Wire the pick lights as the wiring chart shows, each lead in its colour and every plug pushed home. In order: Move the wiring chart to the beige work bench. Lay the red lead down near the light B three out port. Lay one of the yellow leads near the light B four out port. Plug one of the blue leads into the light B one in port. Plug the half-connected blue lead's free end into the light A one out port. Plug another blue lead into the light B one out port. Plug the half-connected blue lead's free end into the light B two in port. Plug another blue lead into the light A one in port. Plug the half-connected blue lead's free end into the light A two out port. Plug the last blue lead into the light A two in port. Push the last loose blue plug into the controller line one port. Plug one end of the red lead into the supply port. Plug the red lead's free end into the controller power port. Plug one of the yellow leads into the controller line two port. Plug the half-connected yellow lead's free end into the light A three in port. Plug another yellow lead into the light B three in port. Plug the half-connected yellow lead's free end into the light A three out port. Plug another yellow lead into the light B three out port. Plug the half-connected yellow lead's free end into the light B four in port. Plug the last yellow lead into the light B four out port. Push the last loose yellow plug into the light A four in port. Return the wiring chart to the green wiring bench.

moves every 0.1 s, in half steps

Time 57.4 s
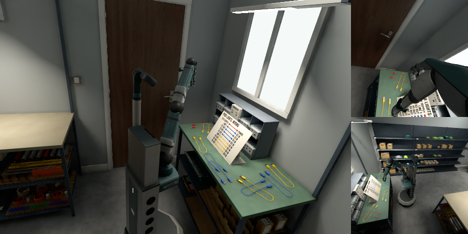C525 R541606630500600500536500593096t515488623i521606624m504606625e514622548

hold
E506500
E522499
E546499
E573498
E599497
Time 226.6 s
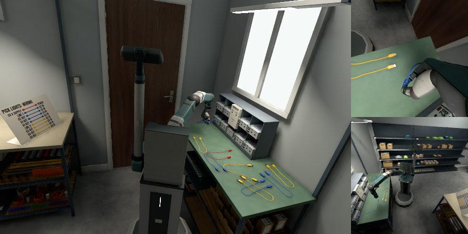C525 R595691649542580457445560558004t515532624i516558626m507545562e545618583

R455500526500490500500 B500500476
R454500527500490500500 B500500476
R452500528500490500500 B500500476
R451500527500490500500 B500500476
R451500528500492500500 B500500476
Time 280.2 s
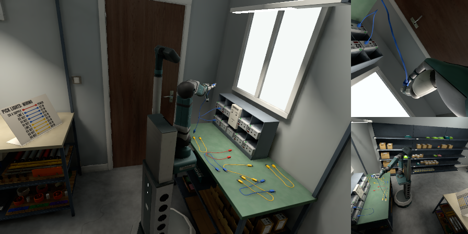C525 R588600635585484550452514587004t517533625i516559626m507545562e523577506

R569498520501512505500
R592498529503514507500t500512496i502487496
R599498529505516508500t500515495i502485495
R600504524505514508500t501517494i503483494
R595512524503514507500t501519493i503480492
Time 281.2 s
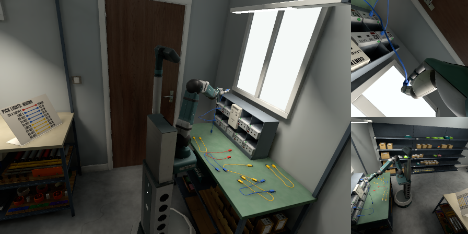C525 R622611646594492534466506594003t516534624i516558626m507545562e537578532

R461570511498492511500
R448570513495490513500
R440572515495490516500
R439570517494490518500t500512496i502487496
R435568519493488519500t501515495i503485495
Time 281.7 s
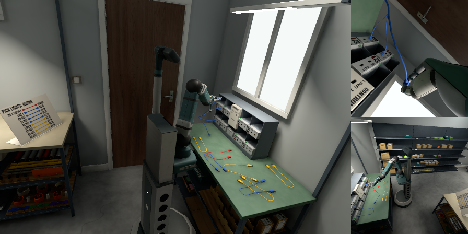C525 R607633650590505542457504590004t516533624i516559626m507545562e537579535

R434568521493488519500t501517494i503483493
R435570519493490519500t500511497i501488496
R435570519491490518500
R435572519491490518500t501513496i502486495
R442572519491492518500t502516495i503484494
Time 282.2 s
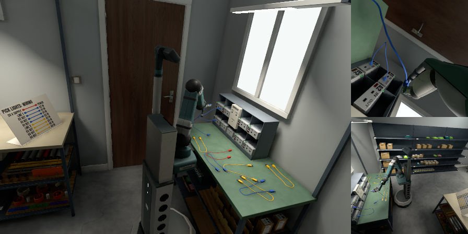C525 R590653655583524550448502586004t515533624i516559626m507545562e537581541

R451576520490494520500t501513496i502486495
R470580519488498521500t502516495i503484494
R490584517487502522500t502518494i503482493
R506586517488506523500t502516495i503484494
R520586521489510522500t501511497i501489496
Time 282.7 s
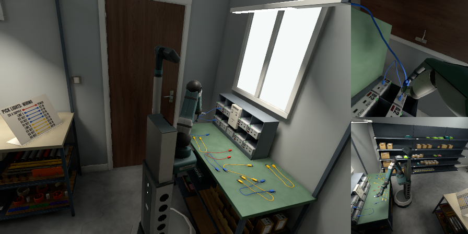C525 R584676660577545546448501586003t516533624i516558626m507545562e540586554

R534580532490510517500t501512496i502487496
R546572544493510512500
R561564557497510510500t502515496i503485495
R571556568497510505500t502517494i503482493
R577550574499508502500t502519493i503480492
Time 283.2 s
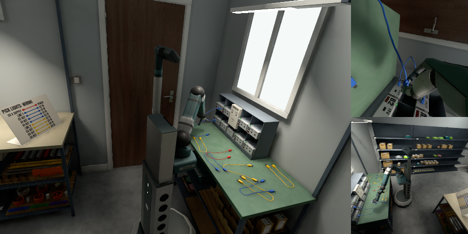C525 R598696673575556535457501590003t516533624i516559626m507545562e550601572

R574546575500506500500t502521492i503478491
R565542571501504498500t503523491i505476489
R555538568
R542534562503502499500i499476489
R532530556t506523491
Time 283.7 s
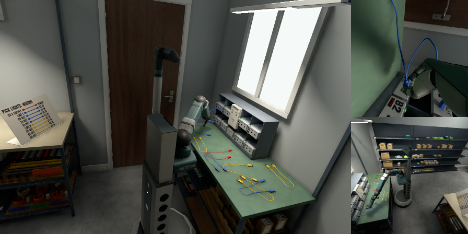C525 R615708692576557532461501592003t515534624i516558626m507545562e559622585

R522522546
R516516535
R510508522
R505504512t502520493i504480492
Rt500513496i502487495
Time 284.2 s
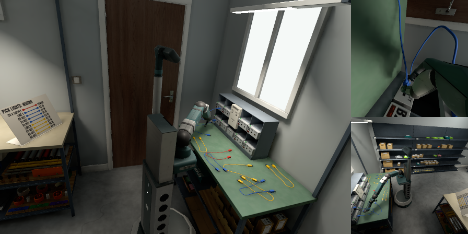C525 R619712700576556532461500592003t517533624i516558626m507545562e561634589

Rt500510497i501489496
hold
hold
Rt501511497
hold
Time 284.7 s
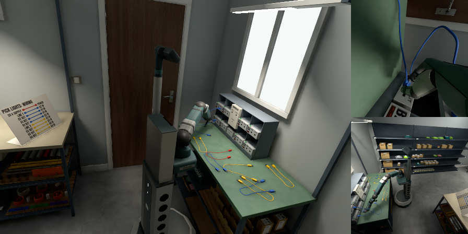C525 R619712700576556532461500592004t516533624i516559626m507545562e561634589

R502500501
R512500507
R524500514499502502500
R528500516499502502500
R522502513500502500500
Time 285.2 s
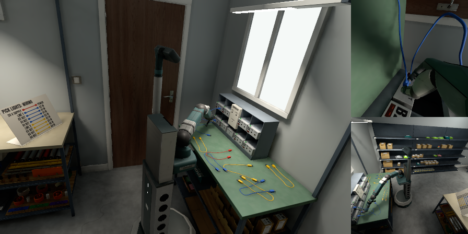C525 R624713703577557530463501593004t516533624i516558626m507545562e562638590

R514500508
R508498507500500500500
hold
R500500500
hold
hold
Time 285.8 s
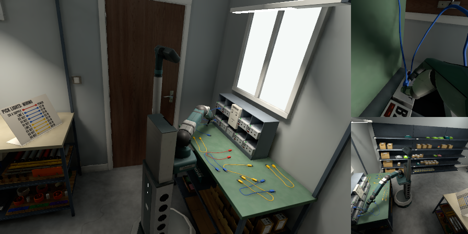C525 R626713704577557530463501593004t516533624i516558626m507545562e563641591

R503502502
R504504505
R506502506
R504502505
R502500504
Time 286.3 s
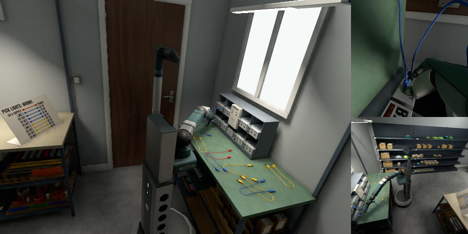C525 R627713705577557530463501593004t516533624i516558626m507545562e564644591

R502500504
R504500500500500500500
R504500498
R503496499t500513496i502488496
Rt500515495i502486495
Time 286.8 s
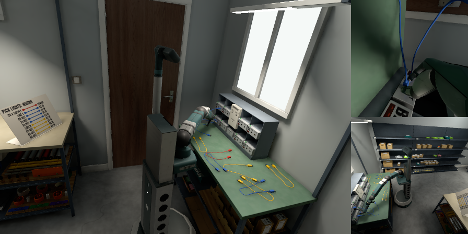C525 R627713705577557530463501593004t516533625i516558626m507545562e564645591

R502498504t501517494i503483494
R501500505t501520493i503481492
R502504504t501521492i504479491
R503506502t501524491i504477490
R505504499
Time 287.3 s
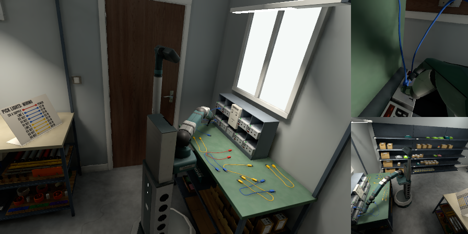C525 R627713706577557530463501593003t517533624i517558625m507545562e564646592

R507500497
R507498500t502523491
R508500502
hold
R510500503502502501500
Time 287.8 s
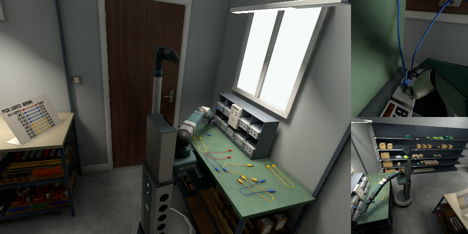C525 R627713706577557530463501593003t515534624i520558626m507545562e564646591

Rt504523491
R508502502500500500500
hold
hold
R503502499
